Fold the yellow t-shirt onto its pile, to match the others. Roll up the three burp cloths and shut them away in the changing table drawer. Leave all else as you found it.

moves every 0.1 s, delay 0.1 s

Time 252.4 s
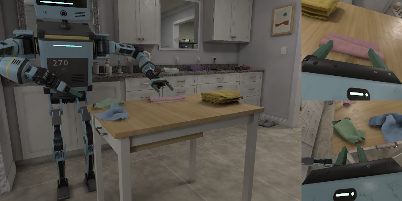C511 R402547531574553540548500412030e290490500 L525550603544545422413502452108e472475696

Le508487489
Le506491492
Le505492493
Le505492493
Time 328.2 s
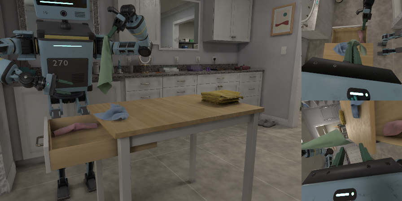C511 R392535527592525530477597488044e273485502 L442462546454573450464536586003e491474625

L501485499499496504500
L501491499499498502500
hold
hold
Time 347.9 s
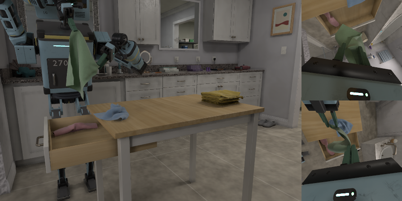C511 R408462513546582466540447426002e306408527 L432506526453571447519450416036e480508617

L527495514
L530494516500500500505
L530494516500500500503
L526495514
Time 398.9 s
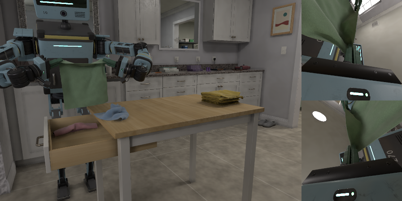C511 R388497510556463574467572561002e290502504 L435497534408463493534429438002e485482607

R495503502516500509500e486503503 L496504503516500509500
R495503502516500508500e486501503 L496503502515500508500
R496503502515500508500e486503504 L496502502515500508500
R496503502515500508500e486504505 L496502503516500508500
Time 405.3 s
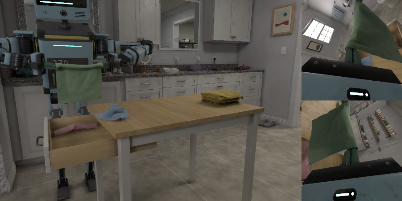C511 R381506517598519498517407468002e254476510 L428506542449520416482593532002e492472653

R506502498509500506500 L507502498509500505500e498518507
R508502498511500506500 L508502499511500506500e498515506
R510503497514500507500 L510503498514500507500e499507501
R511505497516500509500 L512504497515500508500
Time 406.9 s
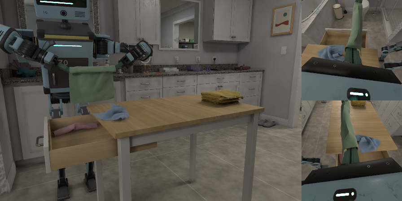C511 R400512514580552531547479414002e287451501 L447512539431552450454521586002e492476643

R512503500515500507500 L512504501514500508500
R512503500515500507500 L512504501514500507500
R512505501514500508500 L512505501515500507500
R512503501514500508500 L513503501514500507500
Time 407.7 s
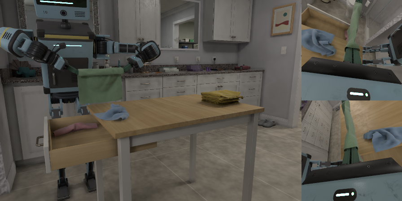C511 R411515515567551554546529416002e304462498 L458515540418551473454472584002e491478630

R512503502514500507500e517522499 L513503502514500507500
R509502502510500505500e514516500 L510502501510500505500
R504501501 L504501501505500502500e499504495
R501498500501500500500
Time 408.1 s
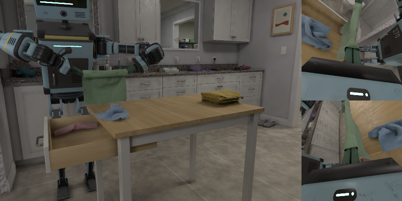C511 R416516516563547562542546422002e309468498 L463516541414547481458453578002e491479625

R499501500
hold
hold
hold
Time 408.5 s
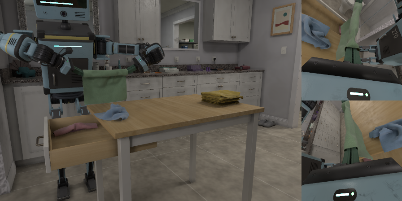C511 R416516516563547562542547422002e309469498 L463516541414547482458453578002e491480625

hold
hold
hold
hold
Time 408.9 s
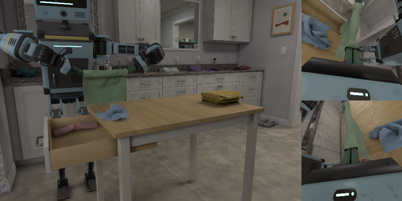C511 R416516516563547562542547422002e309469498 L463516541414547482458453578002e491480625

hold
hold
hold
hold
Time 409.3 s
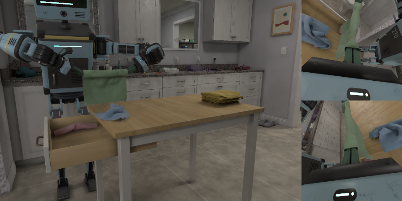C511 R416516516563547562542547422002e309469498 L463516541414547482458453578002e491480625

hold
R507504501 L507505502
R513509503e512513502 L514509504
R515511505e512518502 L516511504
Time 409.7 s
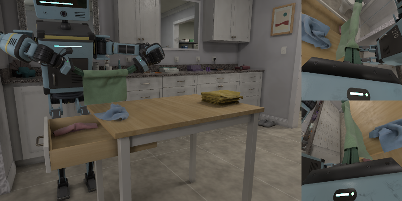C511 R418517516563547562543547422002e312471499 L465517542414547482458453578002e491480625

R514511504e510518502 L514511504
R512512505e510519502 L512513505
R510510505e508517503 L511510505
R508512504e506517503 L509512504
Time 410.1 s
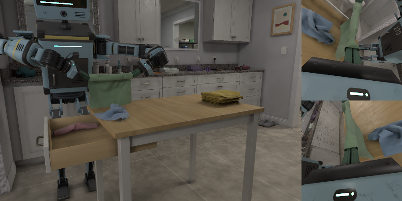C511 R423522518563547562543547422002e316479500 L471522544414547482458453578002e490482625

R506514503e505518503 L507513503e498511499
R504515504e503519503 L504515505
R502513506e501518504 L502514506
R499515509e498519504 L500516509
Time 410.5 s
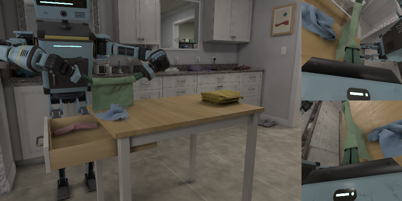C511 R426529521563547562542547422002e317487501 L473529546414547482458453578002e490486625

R498516511e496518503 L498516511
R496518513e495515502 L496517513
R495516514 L495517514
R494515513 L494515514
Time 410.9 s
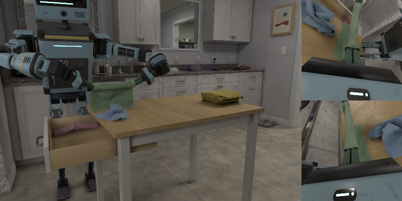C511 R425535525563547562542547422002e315493502 L472535551414547481458453578002e490488630

R493517514 L494516514
R493515513 L494514513
R493515513 L494514513
R493514513 L493513513
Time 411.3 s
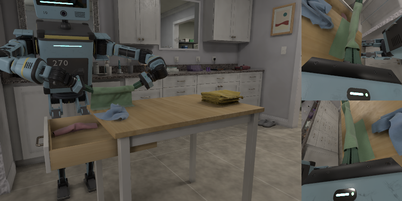C511 R422542531563547562542547422002e313497503 L469542556414547481458453578002e490490635

R492514513499500500500 L492513515
R492513514 L492513515499500500500
R493513514 L493513515
R493512514 L493513514
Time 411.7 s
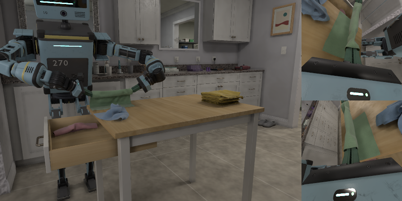C511 R418549538563547562542546422002e310500504 L465549564414547481458454578002e490491641

R493511513499500499500 L493512513499500499500
R492511513 L494511513
R493511512 L494510512
R493511512 L494511512
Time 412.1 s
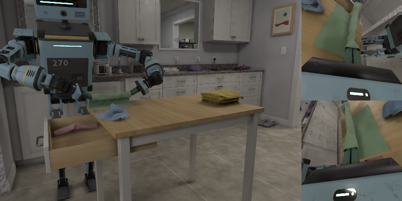C511 R415553543563547561543545421002e307503504 L463553569414548481457455579002e490492646

R494510512 L495510511
R494510512499500500500 L494510512
R494510511e499500500 L494509511499500500500
R494509511 L494509511
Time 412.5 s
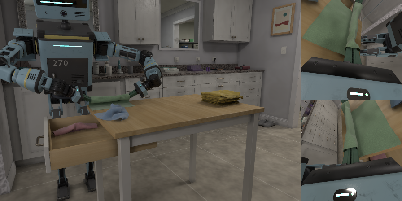C511 R413558548563548561543544421002e306504505 L460557574414548481457455579002e489492649

R495507509 L495508510
R497505505 L498505506
R499501502
L500500500
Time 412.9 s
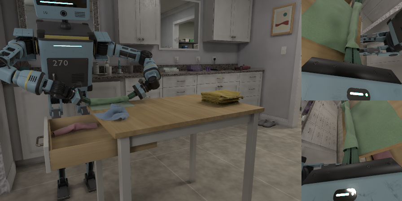C511 R411560551563548561543544421002e306505505 L458560577414547480457456579002e489492651

hold
R500500499500500500514 L500500500500500500507
R500500499500500499508
R500500500
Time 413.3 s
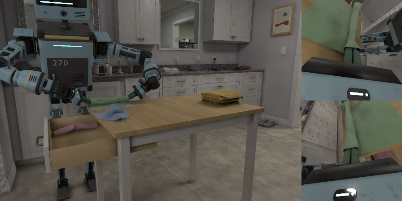C511 R411560551563548561543544421010e305505505 L458560577414547480457456579008e489492651

R500500501500500500497
hold
R500500500500500500506
hold
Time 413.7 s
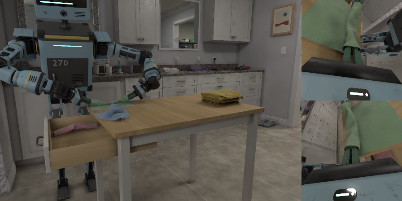C511 R411560551564547561543544421004e305505505 L458560577414547480457456579008e489492651

hold
hold
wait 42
R497500499 L502500501
R495500497 L505500503
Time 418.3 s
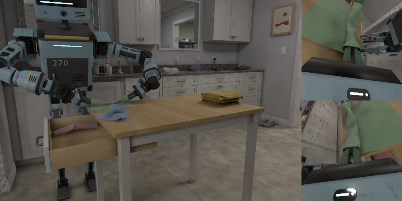C511 R410560551564547561543544421009e305505505 L458560577414547480457456579008e489492651

R494500496 L507499503
R494500496 L507499503
R493500497499500500500 L508499504499500499500
R492499496497500499500 L508499504497500498500
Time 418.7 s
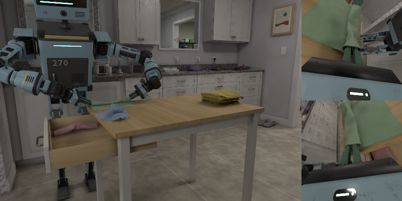C511 R408560550564548561543543421009e302505505 L462560579414548480457457579008e489492652

R492497496496500498500 L508498504496500498500
R492496496495500497500 L507496505495500497500
R492495496493500496500 L508495505493500496500
R492495496492500496500 L508495505492500496500
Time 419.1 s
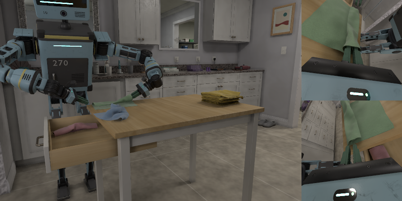C511 R404558548566550556545533417009e298502503 L465558581417550475455467583008e489490656

R493494496491500496500 L507495504491500496500
R494493497490500495500 L505493502490500495500
R495492497488500494500 L505492502489500494500
R495492498488500494500 L504492502488500494500
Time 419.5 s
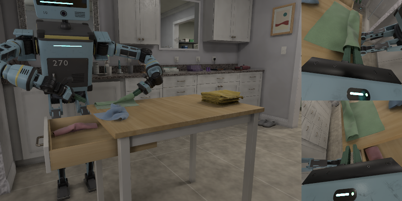C511 R401556546570552548546518413009e295494501 L468555582421552468453481586008e489486661

R497495499492499496500 L503495502492500496500
L501499501497500498500
hold
R500500500
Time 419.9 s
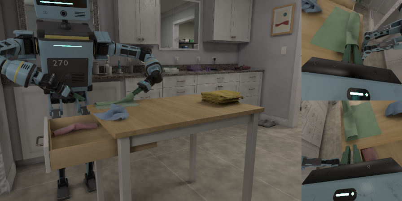C511 R401554546572553545548510413009e296490500 L468554582423553464453490587008e488485664

hold
R500500500500500500503
R501499501 L501502500500500498500
R503498502498500499503 L501506500500500496500
R505497504497500499500 L501508500500501494500
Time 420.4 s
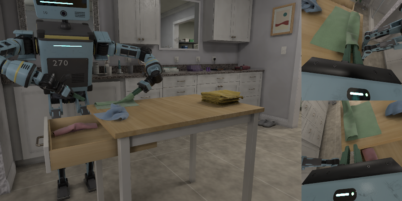C511 R401554546572553545548510413016e298488499 L468555582424555464452491587008e488484664

R507496504497500499504 L501510501500501494500
R507496505498500499500 L501510501500500493500
R507496505498500499503 L501509502501500492500
R507495505497500499500e527472501 L502506501501500492500
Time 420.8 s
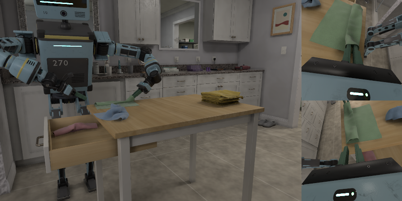C511 R404552548573553543548505412023e307478498 L469560583431563466452496588008e488484665

R508496505496500499504 L502504501502500491500
R508497505497500499500 L503503502503500491500
R507497505497500499504 L503503502503500491500
R507497505497500499500e520486505 L503503502503500491500
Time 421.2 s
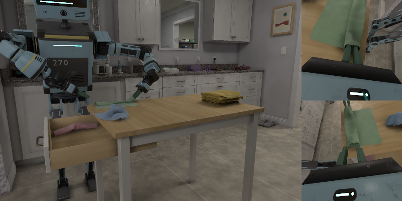C511 R407551550574554540548500412031e318468500 L470561583438572468452498588008e488482666

R508498506497500499500e518490505 L503502503503500491500
R509500506497500499500e518492506 L504500503501500493500
R509500505497500498505 L505497503499500496503
R510501506497500499500 L505495504499500497500
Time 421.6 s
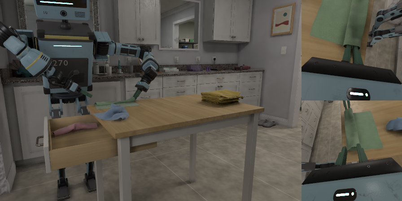C511 R411550553575554538548495412035e326464503 L471561584447579469452502588008e488480668

R510502507497500499500 L505492504499500498500
R511501506496500499500 L506489503498500498500
R510502506496500499505 L504489503498501497507
R511501507496501498500 L502489502497500498500
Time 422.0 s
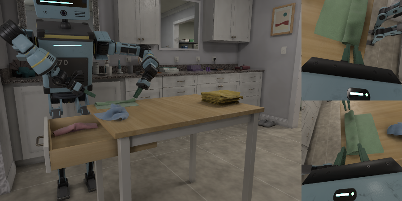C511 R415551556576555535548490413040e335461507 L474558586450580468452505588017e487477671

R511502507497501498503 L500488500495500500506
R510502506497500499500 L499487500494500501500
R509501505497500499500 L498487500494501500506
R507500505 L498488500494501500500
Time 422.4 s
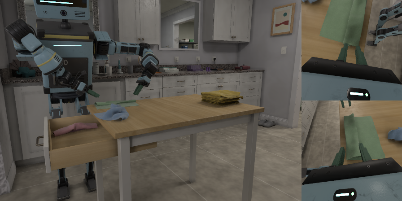C511 R420552559577555532547484413044e342460511 L474552586451578462453512587030e485474675

R506501504498500500500 L499490499495500501500
R504501502 L499494500497500501500
R501500501499500500506 L500498500
R500500500
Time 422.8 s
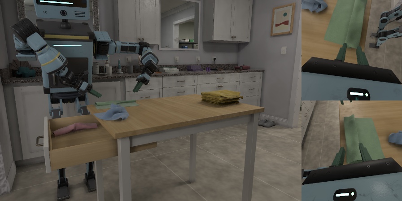C511 R422552560577555531547482414044e345459513 L473549586450576458453517587030e484472677

R500500500500500500496
hold
hold
R502502503498500499500 L491503499499500498504
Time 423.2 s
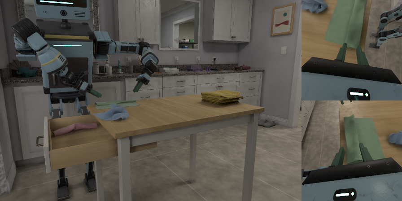C511 R422552560577555531547482414046e345459513 L473549586450576458453517587030e485473677

R503504506496500499495 L483507497497499495503
R504506509494501499500 L477510497496499494500
R505506511493501499500e517501513 L474511496497499494500
R505507512494500499500e513506509 L473511495497499494500
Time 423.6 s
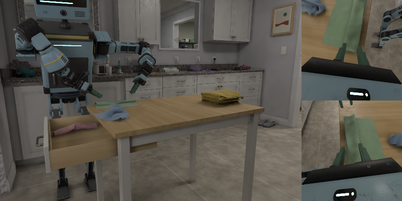C511 R423554563578556526546475415041e352459518 L465552585456577454454524585033e484472677

R504507511494500499495e510509507 L473512495496499494503
R504507509495501499500e509508506 L477511496497499495500
R504507507496501499500e507509505 L483510496498499496500
R503510505e504512502 L489511497498500498500
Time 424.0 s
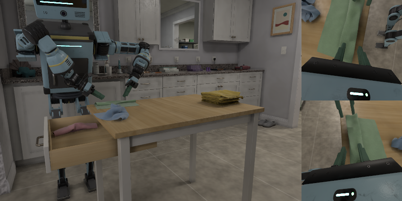C511 R425557567580557521545468417036e355463521 L455557583463579451455531584036e485476676

R504509502498500499500e501512500 L494509497498500499500
R502510501e499514498 L495510499
R501507500499500500495e497512496 L497507498499500499495
R501505499500500500500e496510495 L499505498
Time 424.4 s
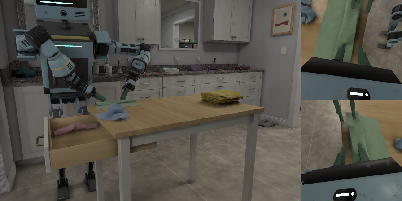C511 R426561568580557520545466418034e355469520 L452561582464578449455534583036e486478674

R501502498500500500495e495506496 L501502499500500500491
R501500498 L502500498
R501501498500500500495 L501501497500500500495
R501502498 L501502498
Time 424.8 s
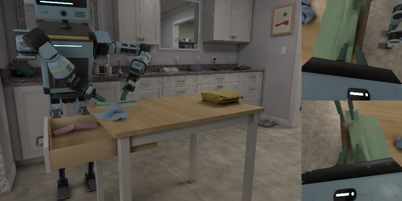C511 R427562568580557520545465418021e354470519 L452562581464578448455534583021e486478673

R502501497500500500495 L502501498500500500495
R501501497 L502501498
R501501497500500500496 L501501497500500500496
R501501498 L501501497
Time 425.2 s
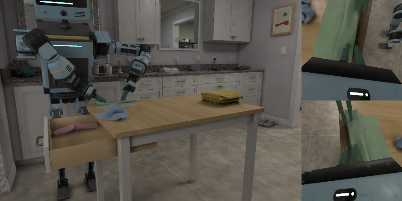C511 R427562567580557520545465418012e353471518 L453563580464578449455534583012e486479672

R501501498500500500497 L501501498500500500497
R501501498 L501501498
R501501498 L501501498500500500493
R501501498 L501500498
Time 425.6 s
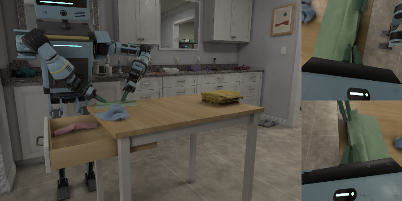C511 R428562566580556520545465418009e353471518 L453563579464578449455534583002e486480671

R501501498 L501500498
hold
hold
hold
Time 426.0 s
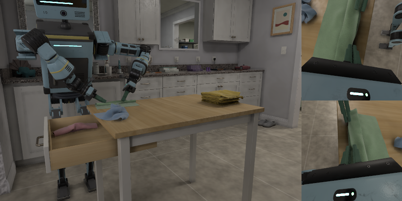C511 R428562565580556520545465418008e353471518 L453563578464578449455534583002e486480671

R500499499502500501500 L501498500502500501500
R500496499504500502500 L500495500503500502500
R500494500504500502495 L500493500504500502500
R500492500504500502500 L500492500505500502500
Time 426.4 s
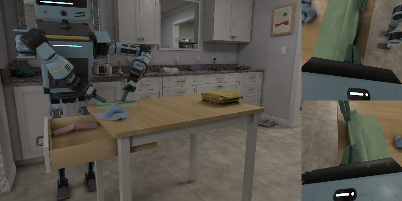C511 R428560565579557523546471416002e351470517 L454561578462579452454529584002e487480671

R500491500505500503500 L500492500505500503500
R500492500506500503500 L500492499505500503500
R501492499506500503500 L500492499506500503500
R501491498506500503500 L501491499507500503500
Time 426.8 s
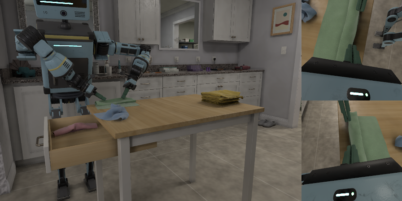C511 R428557565576559527547479414002e348468514 L453558578459581458453521586002e487479670

R501491498507500504500 L502491498507500504500
R502491498508500504500e494495496 L501491497508500504500
R502492497508500504500e494496496 L501492496508500504500e504501488
R503493495508500504500e492500494 L503493495508500504500
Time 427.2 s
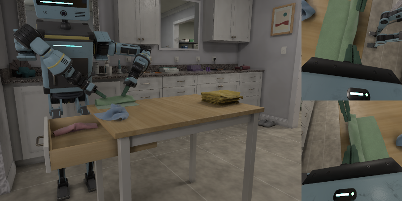C511 R429553564572560534548493412002e346466512 L454553577454583469452507588002e488480666

R504494493508500504500e489504493 L504493493508500505500
R504495492509499505500e488509492 L504495492509500505500
R505495490508500504500 L505497490508500504500
R504499492507500504500 L504499492507500504500
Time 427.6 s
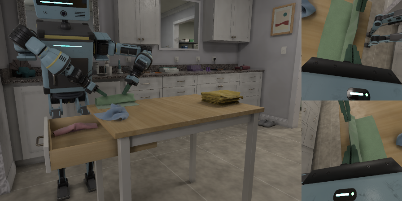C511 R431551561568560541548506412002e341469509 L456552574448583478452494588002e490482659

R503497494504500502500 L503497495504500502500
hold
R500500500
hold
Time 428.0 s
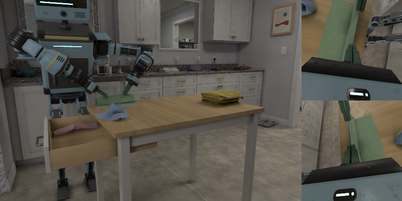C511 R431551559567560543548510413002e339471508 L457551572447583481453490587002e490483657

hold
R502501497502500501500 L502501496502500501500
R504501493505500502500 L504502493505500502500
R506501489506500503500 L505501489506500503500
R506502488505500503500e491521498 L506501488505500503500
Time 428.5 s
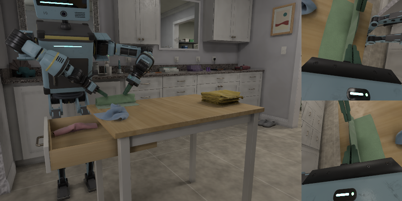C511 R433551557566559546547515413002e337476507 L458552570445582485453485587002e491485652

R506502489505500503500e491523499 L506502489505500503500
R506503489506500503500e493522500 L505503489506500503500
R505504490506500503500e496519501 L505504490506500502500
R505504490505500503500e497517502 L505504491505500502500
